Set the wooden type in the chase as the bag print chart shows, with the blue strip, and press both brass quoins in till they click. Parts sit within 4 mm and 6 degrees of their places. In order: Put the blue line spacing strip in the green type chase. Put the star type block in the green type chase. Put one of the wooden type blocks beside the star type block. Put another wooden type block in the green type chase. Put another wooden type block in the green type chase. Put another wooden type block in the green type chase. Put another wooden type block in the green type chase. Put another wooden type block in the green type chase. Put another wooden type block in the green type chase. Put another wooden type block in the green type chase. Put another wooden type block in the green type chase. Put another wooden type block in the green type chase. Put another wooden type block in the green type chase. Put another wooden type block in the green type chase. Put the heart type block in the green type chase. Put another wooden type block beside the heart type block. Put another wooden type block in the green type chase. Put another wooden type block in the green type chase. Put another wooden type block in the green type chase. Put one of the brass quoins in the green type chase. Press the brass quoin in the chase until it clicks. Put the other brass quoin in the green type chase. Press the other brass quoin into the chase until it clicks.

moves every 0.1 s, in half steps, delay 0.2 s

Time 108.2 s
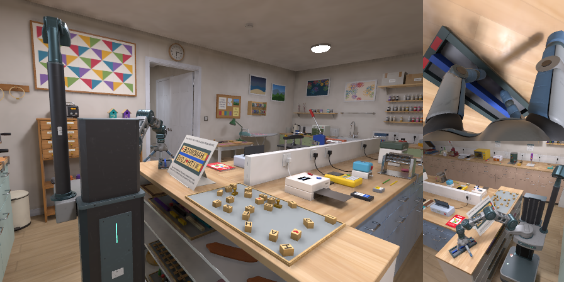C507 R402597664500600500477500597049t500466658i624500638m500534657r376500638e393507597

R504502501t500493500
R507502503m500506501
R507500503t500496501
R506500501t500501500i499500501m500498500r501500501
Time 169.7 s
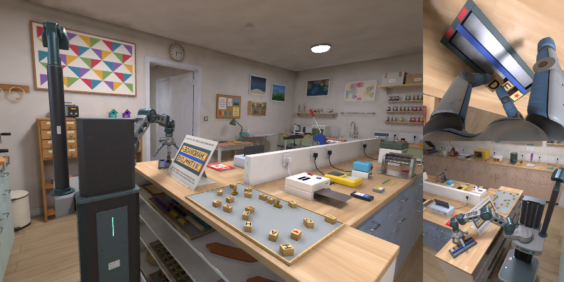C507 R417585671500600500476500597020t500481658i614500647m500521658r386500646e394505604

R500510500
R500522498
R500526498
R498520500
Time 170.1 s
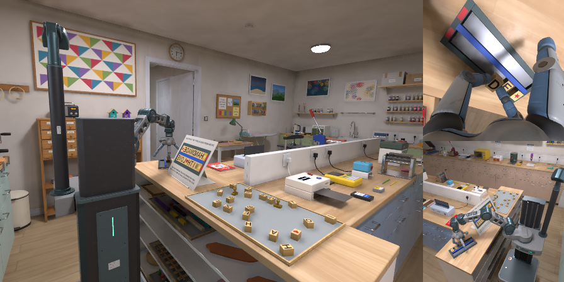C507 R417586671500600500476500597020t500481658i614500647m500521658r386500646e394505604

R496514499
R494508499
R496506499
R498508498
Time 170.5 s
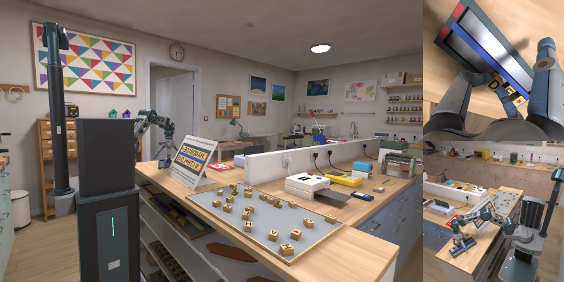C507 R416591671500600500476500597020t500481658i614500647m500521658r386500646e394506605

R498512502
R499514506
R498510513
R497506517
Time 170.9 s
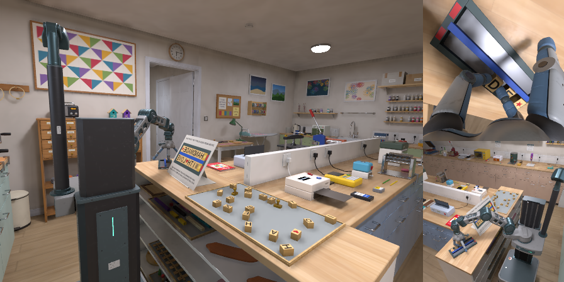C507 R416593671500600500476500597020t500481658i614500647m500521658r386500646e394506605

R494504520
R494502520
R497500515
R500500508
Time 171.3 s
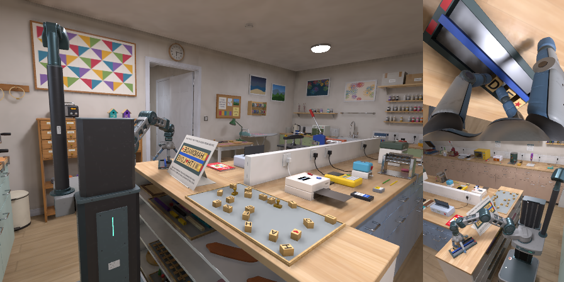C507 R415594674500600500476500597020t500481658i614500647m500521658r386500646e394509608

R499500504
hold
hold
hold
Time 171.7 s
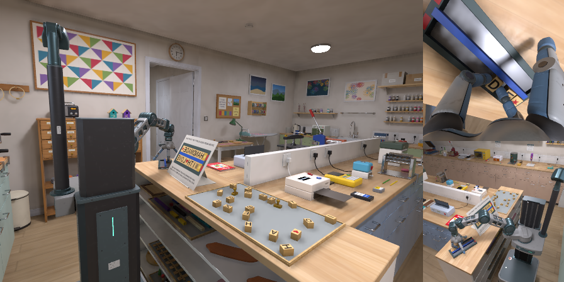C507 R415594676500600500476500597020t500481658i614500647m500521658r386500646e394511610

Rt500502499m500496499
Rt500501500m500499500
Rt500499500m500501500
Rt500497500m500503500
Rt500495500m500505500
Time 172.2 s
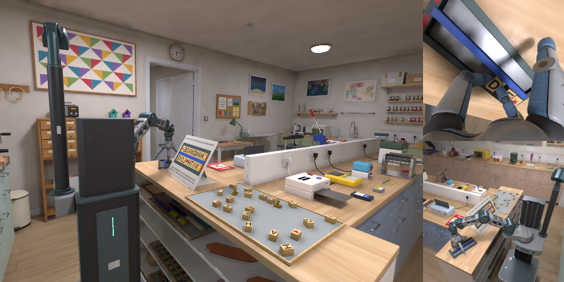C507 R415594676500600500476500597021t500481658i614500647m500521658r386500646e393511610

hold
Rt500498500m500504500
R500500500
Rm500503500
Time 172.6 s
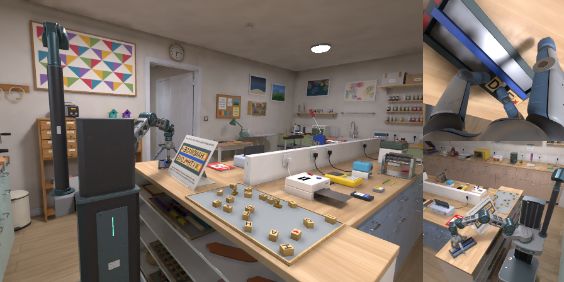C507 R415594676500600500476500597028t500477658i614500647m500523658r386500646e393511610

Rm500504501
hold
hold
Rm500504501
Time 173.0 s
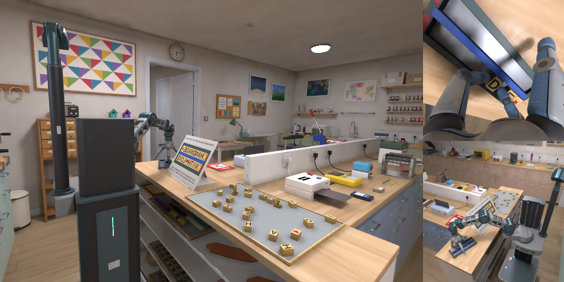C507 R415594676500600500476500597030t500476658i614500647m500525657r386500646e393511610

hold
R500492500500500498500
R500478500
R498458498m500503501
R499438494t500499499i504500497m500498500r496500497
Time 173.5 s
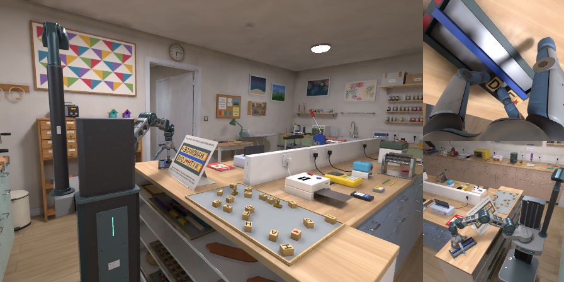C507 R415594676500600500476500597031t500476658i614500647m500526657r386500646e393511610

R493430475t500503499i510500492m500497499r490500492e500462467
R485438446500498500500t500504498i506500495m500495498r494500495e499442443
R482442418t500501499i507500494m500497499r493500494e493426422
R478442400498496500500t500501499i500500499m500496499r500500501
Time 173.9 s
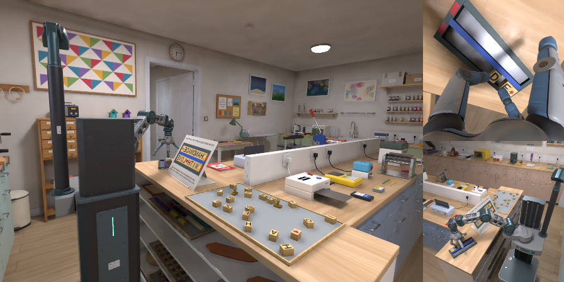C507 R414582674501600500476500597032t500476658i617500644m500527658r383500644e392505606

R475440393i497500502r503500503
R478440388498498502500t500501500i495500504r506500505
R481442385498500502500r503500502
R485444385498502500500i497500503r501500501
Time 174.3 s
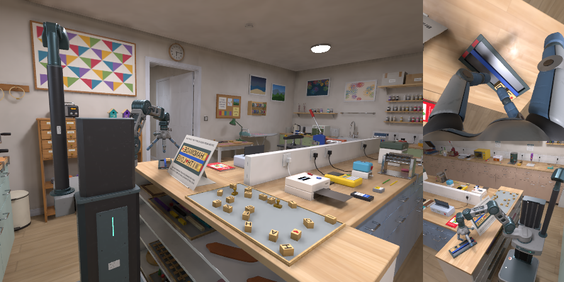C507 R409570655501600501474500596025t500479656i621500641m500523656r379500641e389490587

R495448385496508501500t500499500i506500495r494500495
R507452382496514503500t500500501i502500498m500499500r498500498
R524460383498520502500t500501500i499500500r501500500
R539468386498526500500t500501500i495500504r503500502
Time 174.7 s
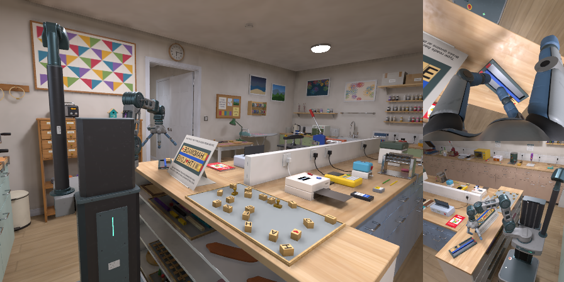C507 R407558631501600501476499597024t500479656i618500644m500522656r381500643e386481562

R545478399496530501500t500498500i505500496m500501501r496500496e497504423
R545486418496528501500t500498501i505500496r495500496
R537492438496520501500i506500495
R523494461498514500500
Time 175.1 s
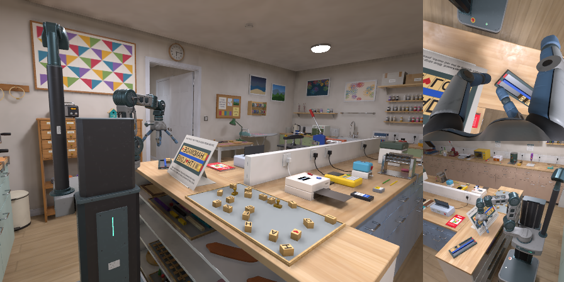C507 R413551608501600501493499600023t500479657i618500643m500521656r381500642e383481542

R510496480498508500500r499500499
hold
R502500500
R500500500500500500500
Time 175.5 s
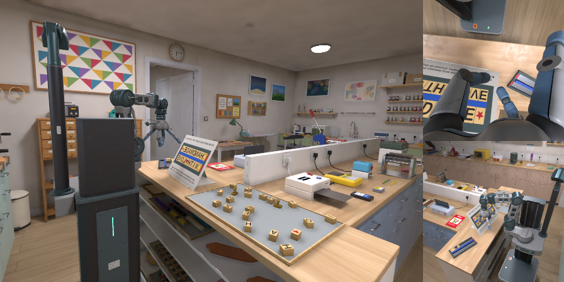C507 R419550599500600500504500600026t500478658i624500638m500522657r376500638e383481536

R500500500
hold
hold
B495500500
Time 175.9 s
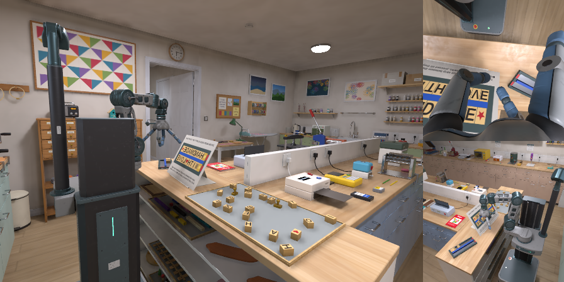C507 R419550598500600500505500600026t500478658i624500638m500522657r376500638e383481536

B485500500
B473500500
B463500499
B454500499
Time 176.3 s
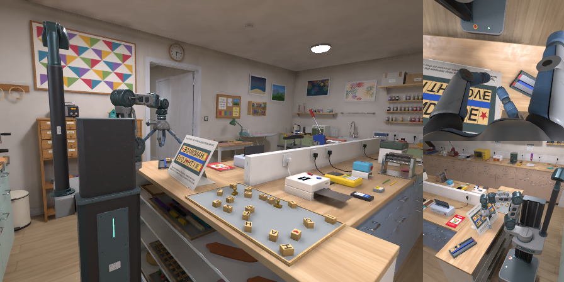C507 R421550595501600500505500600026t500478658i624500638m500522657r376500638e384481534

B447500499
B441500499
B437500498
B435500498
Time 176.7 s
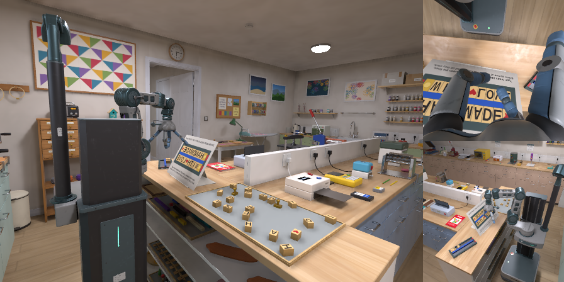C507 R435550578500600500505500600026t500478658i624500638m500522657r376500638e396481518

B435500499
B436500499
B440500499
B446500499
